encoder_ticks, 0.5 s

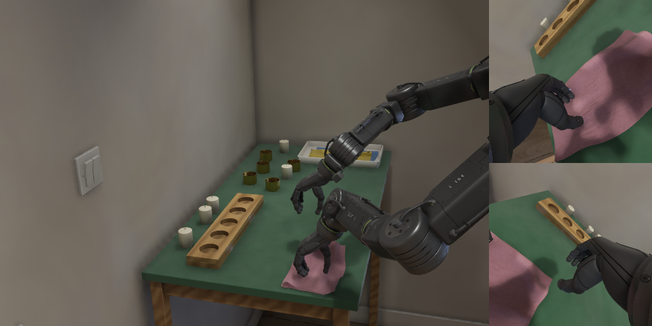R joints 66 31 -91 96 30 -68 79, 557 -81 107, 0 0 -100, 100 -1 0, 36, tips 13 15 104, 18 64 105, 3 64 105, -10 65 102, -23 66 92. L joints 44 27 -75 91 23 -70 67, 506 71 20, -14 0 -99, -99 1 14, 36, tips 12 -15 105, 18 -63 105, 3 -64 106, -10 -65 102, -23 -66 92. Torso joints 865. Base. Camera 272 1240 749, 31 -89 -35, -95 -31 -5
2797,2404,1011,3146,2394,1272,2946,36,13,15,104,18,64,105,3,64,105,-10,65,102,-23,66,92,2549,2356,1194,3086,2307,1253,2814,36,12,-15,105,18,-63,105,3,-64,106,-10,-65,102,-23,-66,92,865,0,0,2048

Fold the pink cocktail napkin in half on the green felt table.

2797,2404,1011,3146,2394,1272,2946,36,13,15,104,18,64,105,3,63,105,-10,65,102,-23,66,92,2546,2357,1193,3084,2303,1258,2815,36,12,-15,105,18,-64,105,3,-64,106,-10,-65,102,-23,-66,92,865,0,0,2048
